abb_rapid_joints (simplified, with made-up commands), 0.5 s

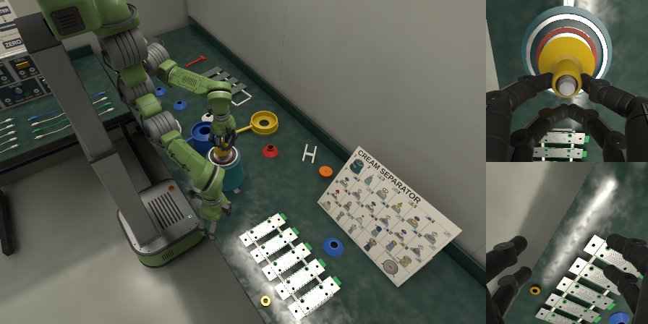R joints 88 -6 60 52 130 134 12, 97 -642 987, 0 0 -100, 86 51 0, 79, tips 19 -47 147, 18 48 147, -18 48 147, -18 -48 147. L joints -69 56 4 32 142 113 32, 297 -377 1012, 0 0 -100, 100 0 0, 19, tips 18 16 146, 18 -19 146, -18 -3 146, -18 7 146. Torso joints 843. Base. Camera -102 -1126 1919, 35 54 -77, 83 -56 -2
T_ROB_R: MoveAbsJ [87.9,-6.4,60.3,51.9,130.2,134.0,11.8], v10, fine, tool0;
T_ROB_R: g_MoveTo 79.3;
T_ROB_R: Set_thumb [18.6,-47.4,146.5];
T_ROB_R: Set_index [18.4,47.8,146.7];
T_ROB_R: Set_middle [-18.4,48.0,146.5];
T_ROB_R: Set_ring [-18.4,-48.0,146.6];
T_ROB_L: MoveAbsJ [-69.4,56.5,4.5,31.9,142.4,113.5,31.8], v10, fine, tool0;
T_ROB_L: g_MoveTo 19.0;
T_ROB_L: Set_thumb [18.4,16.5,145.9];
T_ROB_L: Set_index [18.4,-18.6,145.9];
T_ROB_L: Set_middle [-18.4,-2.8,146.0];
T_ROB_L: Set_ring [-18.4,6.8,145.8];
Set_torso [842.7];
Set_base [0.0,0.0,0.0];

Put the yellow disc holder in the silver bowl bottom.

T_ROB_R: g_MoveTo 78.6;
T_ROB_R: Set_thumb [18.6,-47.2,146.5];
T_ROB_R: Set_index [18.4,47.7,146.8];
T_ROB_R: Set_middle [-18.4,47.7,146.5];
T_ROB_R: Set_ring [-18.4,-47.7,146.6];
T_ROB_L: MoveAbsJ [-69.5,58.6,0.4,29.7,145.4,107.6,34.9], v50, fine, tool0;
T_ROB_L: g_MoveTo 4.4;
T_ROB_L: Set_thumb [18.4,-4.3,136.1];
T_ROB_L: Set_index [18.4,12.0,130.8];
T_ROB_L: Set_middle [-18.4,27.3,125.7];
T_ROB_L: Set_ring [-18.4,-23.2,127.4];
Set_base [0.0,0.1,0.0];
